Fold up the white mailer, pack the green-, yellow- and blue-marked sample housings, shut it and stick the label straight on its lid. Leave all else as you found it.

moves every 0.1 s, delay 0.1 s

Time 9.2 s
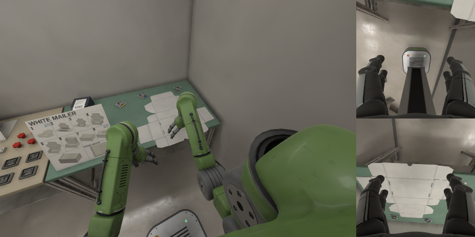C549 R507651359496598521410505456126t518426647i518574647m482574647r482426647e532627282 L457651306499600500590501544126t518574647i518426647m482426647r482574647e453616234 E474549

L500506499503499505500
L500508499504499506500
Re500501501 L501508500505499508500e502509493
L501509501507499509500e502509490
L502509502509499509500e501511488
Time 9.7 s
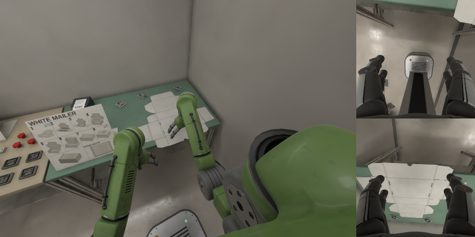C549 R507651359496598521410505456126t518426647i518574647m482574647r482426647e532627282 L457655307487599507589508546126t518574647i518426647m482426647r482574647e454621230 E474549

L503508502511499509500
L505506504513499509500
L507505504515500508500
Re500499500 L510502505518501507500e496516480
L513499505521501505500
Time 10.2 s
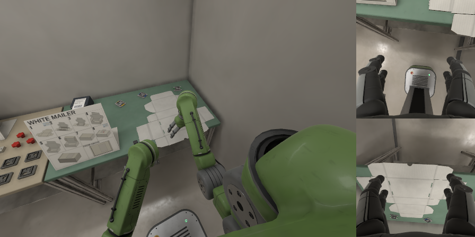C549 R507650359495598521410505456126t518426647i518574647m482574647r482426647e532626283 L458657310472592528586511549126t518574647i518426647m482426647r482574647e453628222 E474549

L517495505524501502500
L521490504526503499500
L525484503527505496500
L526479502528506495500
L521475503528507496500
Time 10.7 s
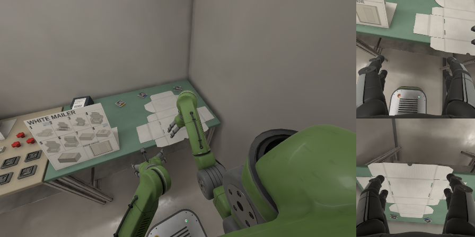C549 R507650359496598521410505456126t518426647i518574647m482574647r482426647e532625283 L469651314474571566588490545126t518574647i518426647m482426647r482574647e446635210 E474549

L509473508527508501500e481502478
L496472515526508509500e485498481
L486473520524508519500e491497484
L482475522522508526500e496497486
L486480520520509531500e499497487
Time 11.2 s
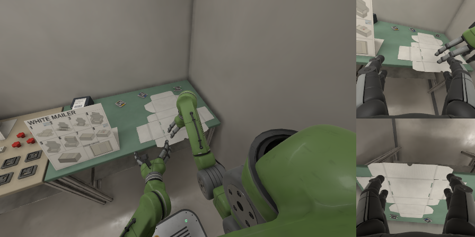C549 R507650360496598521410505456126t518426647i518574647m482574647r482426647e532626283 L470636322479531593596488525126t518574647i518426647m482426647r482574647e441636201 E474549

L493486515517511533500e501496488
L502494511514514534500
L510504506510516535500
L517515502507518535500
L523521498504521534500
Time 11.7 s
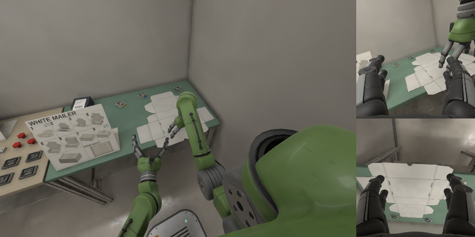C549 R507651360496598521410505456126t518426647i518574647m482574647r482426647e532626283 L471633329496498600591541504126t518574647i518426647m482426647r482574647e441636195 E474549

L529520495503523532500
L533509494505524529500
L536493494508524528500e510495502
L536480495510524528500e510500507
L533478494510524529500e511504510
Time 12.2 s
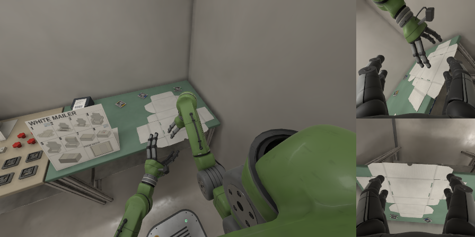C549 R507651360496598521410505456126t518426647i518574647m482574647r482426647e532626283 L489635326537496593555582481126t518574647i518426647m482426647r482574647e445633194 E474549

L525480494510521530500e510504512
L516488493508518531500e509505513
L506496493505515532500
L496504494503512532500
L487509495501510533500
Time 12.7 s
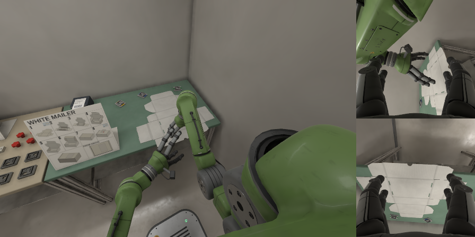C549 R507650360496598521410505456126t518426647i518574647m482574647r482426647e532625283 L500629322564515576497599483126t518574647i518426647m482426647r482574647e449633199 E474549

L478513496499507533500
L469515496497503532500
L461514496496500531500
L455512495495498530500
L451510494493496529500
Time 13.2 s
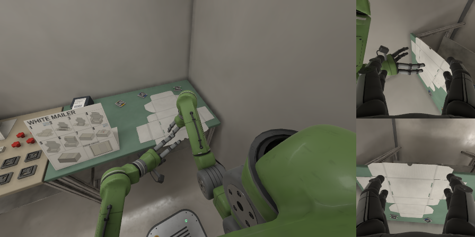C549 R507650360496598521410505456126t518426647i518574647m482574647r482426647e532625283 L485637320551551570443580482126t518574647i518426647m482426647r482574647e451629203 E474549

L449508491492495528500
L451507487492494526500
L456507482491494523500
L465509477489494520500
L475511472488495517500
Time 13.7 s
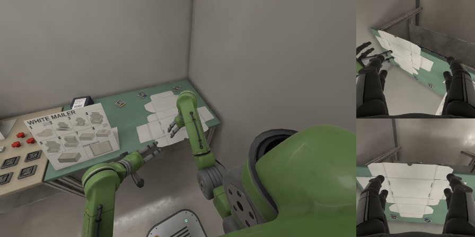C549 R507650360496598521410505456126t518426647i518574647m482574647r482426647e532625283 L459643313516576563417545467126t518574647i518426647m482426647r482574647e452625202 E474549

L485513469487497514500
L493515466487498512500
L498515466488499510500
L500514467489500509500
L500512471490500508500
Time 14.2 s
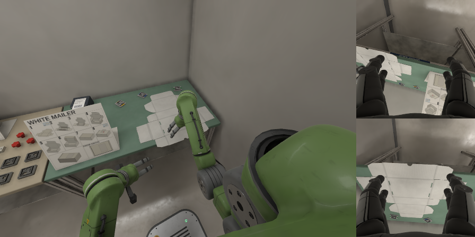C549 R507650360496598521410505456126t518426647i518574647m482574647r482426647e532625283 L452651296495589545411517457126t518574647i518426647m482426647r482574647e449622196 E474549

L499509476492500507500
L499506480494500506500
L499504485496500505500
L499503489497500504500
L499501494
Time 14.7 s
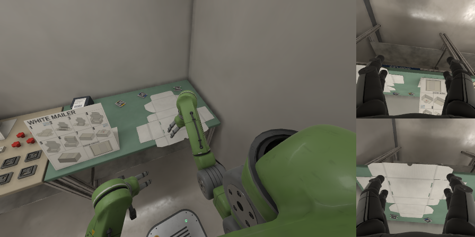C549 R507650360496598521410505456126t518426647i518574647m482574647r482426647e532625283 L451654285484592535410502455126t518574647i518426647m482426647r482574647e446623193 E474549

hold
L501500499499500500500
hold
hold
hold
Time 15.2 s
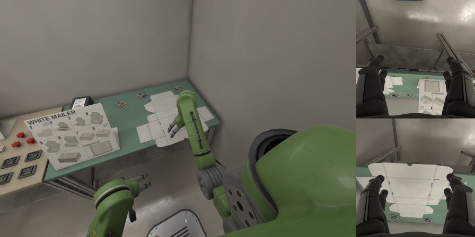C549 R507650360496598521410505456126t518426647i518574647m482574647r482426647e532625283 L451655285483593533410500456126t518574647i518426647m482426647r482574647e446623193 E474549

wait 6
L500498498
R500494499e500494501 L500494498e500498500
R500487499e500487501 L501488499e500491501
R501483499e500483500 L501484500e500485500
R501487499e500487500 L500486499e500486500
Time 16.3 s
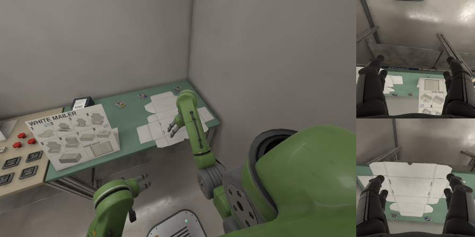C549 R507649360496598521410505456126t518426647i518574647m482574647r482426647e532625283 L451654284484593534410500456126t518574647i518426647m482426647r482574647e446624193 E474549

R501494499
hold
hold
hold
hold
R500499499 B503497500
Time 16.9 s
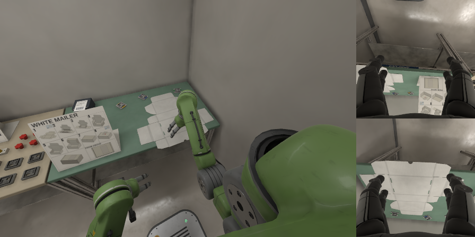C549 R507649360496598521410505456126t518426647i518574647m482574647r482426647e532625283 L451654284483593533410500456126t518574647i518426647m482426647r482574647e446623193 E474549

B510492499
B519484497
B527476496
L502501506 B535468495
B542463494
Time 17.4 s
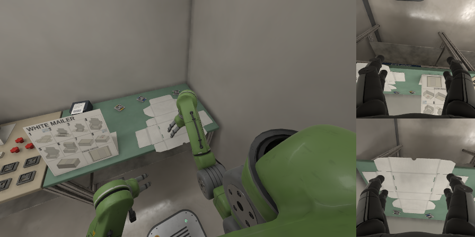C549 R507649361496598522410506456126t518426647i518574647m482574647r482426647e534625288 L452654285484593534410501456126t518574647i518426647m482426647r482574647e447624199 E474549

B547458494
B550456493
B551455493
B550455493
B548457494
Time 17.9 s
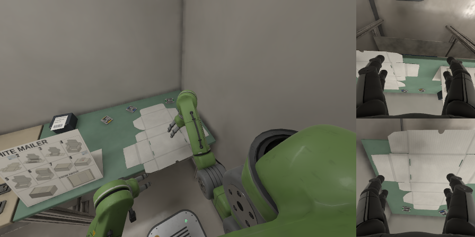C549 R507649360496598521410505456126t518426647i518574647m482574647r482426647e533625286 L451654284483593533410500456126t518574647i518426647m482426647r482574647e447623196 E474549

B544461494
B539465494
B533471495
B525479497
B516487498
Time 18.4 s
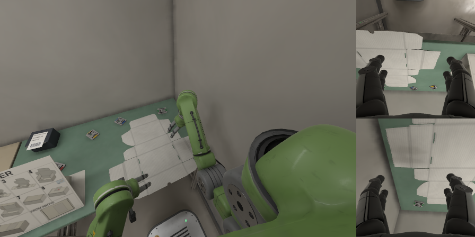C549 R506650359495598521410505456126t518426647i518574647m482574647r482426647e532625282 L451654283483593533410500455126t518574647i518426647m482426647r482574647e445623193 E474549

B506494499
hold
hold
hold
hold
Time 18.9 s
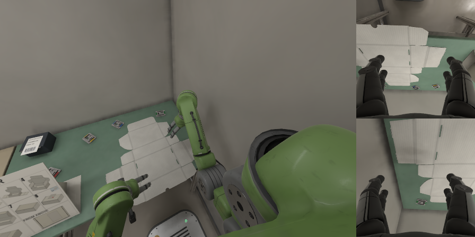C549 R507649360495598521410505456126t518426647i518574647m482574647r482426647e532625284 L451654284483593534410500455126t518574647i518426647m482426647r482574647e446623194 E474549

hold
hold
hold
hold
hold
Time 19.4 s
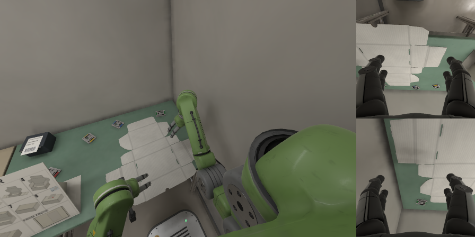C549 R507649359496598521410505456126t518426647i518574647m482574647r482426647e532625282 L451654284483593533410500455126t518574647i518426647m482426647r482574647e446623193 E474549

E509502
E532508
E564516
E591523
E602525
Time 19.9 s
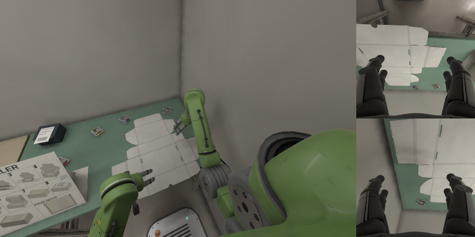C551 R526648358499598521405505470126t518426647i518574647m482574647r482426647e540624278 L460653292489593536405500469126t518574647i518426647m482426647r482574647e441623202 E483551

E589522
E559515
hold
hold
hold
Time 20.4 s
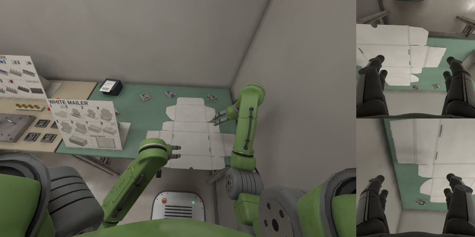C556 R571647341506598520400505506126t518426647i518574647m482574647r482426647e555622262 L485651303502593537400500505126t518574647i518426647m482426647r482574647e436621227 E504556

hold
hold
hold
R502507502501500499500t500503500i500497500m500497500r500503500
R504515506501500498500t500505500i500495500m500495500r500505500
R505519508501500498500t500505500i500495500m500495500
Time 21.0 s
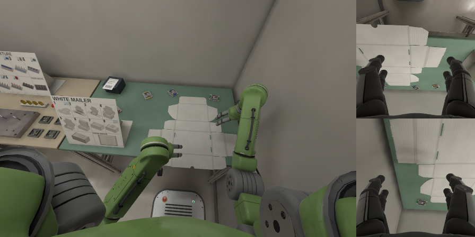C557 R572650342508597521400506507126t518429647i518571647m482571647r482429647e555624262 L486651304502593537400500506126t518574647i518426647m482426647r482574647e436621227 E504556

R505519507502500498500t500504500i500496500m500496500r500504500
R505519506502500498500t500503500i500496500m500496500r500504500
R505519507502499498500t500503500i500496500m500496500r500504500
R505519507502499498500t500503500i500496500m500496500r500504500
R505519507502500498500t500503500i500496500m500496500r500504500
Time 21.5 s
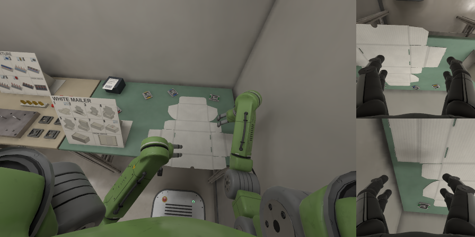C557 R575660347511597523401509506113t518435647i518564647m482564647r482436647e556630263 L486651303502593537400500506126t518574647i518426647m482426647r482574647e436621227 E504556

R504518506502500498500t500503500i500496500m500496500r500504500
R504517506502500497500t500503500i500496500m500496500r500504500
R504517507t500503500i500496500m500496500r500504500
R504518507502500498500t500503500i500496500m500496500r500504500
R504519506t500503500i500496500m500496500r500504500
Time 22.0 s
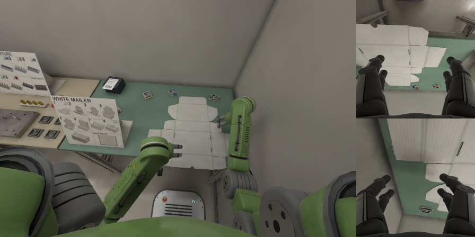C557 R577670351514596525401513507101t518440647i518558647m482558647r482442647e556634263 L486651303502593537400500506126t518574647i518426647m482426647r482574647e436621227 E504556

R503519504501500498500t500503500i500496500m500496500r500504500
R501519502t500503500i500496500m500496500r500504500
R498519500t500503500i500496500m500496500r500504500
R496519499t500504500i500496500m500496500r500504500
R496517499t500504500i500496500m500496500r500504500
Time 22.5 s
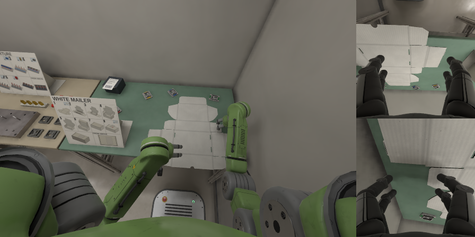C557 R578680353516595526401515507091t518445647i518552647m482552647r482448647e555636262 L486651303502593537400500506126t518574647i518426647m482426647r482574647e436621227 E504556

R492512499t500504500i500496500m500496500r500504500
R488510498t500503500i500494501m500496500r500504500
R486509498t500503500i500494501m500496500r500504500
R485509497t500504500i500495501m500496500r500505500
R484508497t500504500i500496501m500495500r500505500
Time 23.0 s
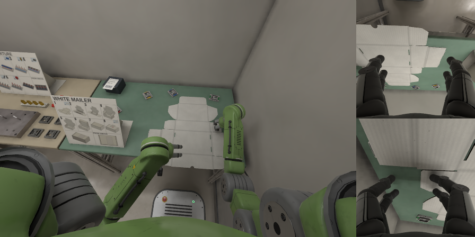C557 R572682353515595527401514507065t518451647i518532645m482546647r482454647e554637261 L486651304502593537400500506126t518574647i518426647m482426647r482574647e436621227 E504556

R484506496t500504500i500497502m500495500r500505500
R484505496t500504500i500499503m500495500r500505500
R484504497t500504500i500500503m500495500r500505500
R483504498t500505500i500501503m500495500r500505500
R485501499t500505500i500502504m500495500r500505500
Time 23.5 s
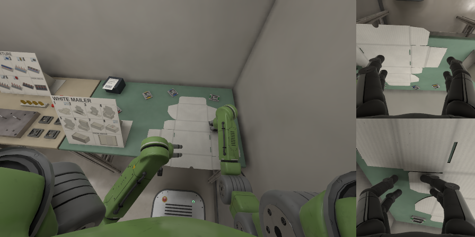C557 R564683353516595526401514507042t518457647i518515643m482539647r482461647e552637260 L486651304502593537400500506126t518574647i518426647m482426647r482574647e436621227 E504556

R493491501500499500500t500505500i500502504m500495500r500505500
R501479502500497500500t500505500i500501503m500495500r500505500
R501469503497487500500t500505500i500497501m500495500r500505500
R495465502493475500500t500505500i500495500m500495500r500505500
R489464501491465499500t500505500i500495500m500495500r500505500
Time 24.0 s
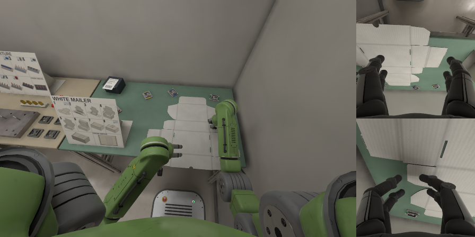C557 R562673353511596524402515488033t518465647i518514647m482532647r482468647e552633264 L486651303502593537400500506126t518574647i518426647m482426647r482574647e436621227 E504556

R485464501489460499500t500505500i500494500m500494500r500506500
R483465502488458499500t500506500i500495500m500494500r500506500
R484467504489460499500t500506500i500494500m500494500r500506500e499478530
R490479502493474500500t500506500i500495500m500494500r500506500
R496491500t500506500m500494500r500506500
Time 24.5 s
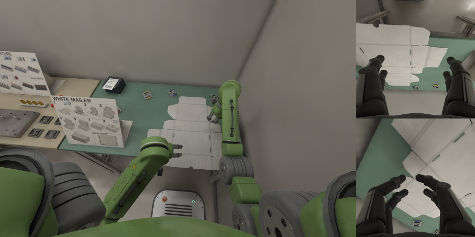C557 R554657354501599512430509429016t518474647i518506647m482523647r482477647e552624276 L486651303502593537400500506126t518574647i518426647m482426647r482574647e436621227 E504556

R500498498499498500500t500506500m500494500r500506500
Rt500506500m500494500r500506500
R500499499t500506500m500494500r500506500
Rt500506500m500494500r500506500
Rt500506500m500494500r500506500
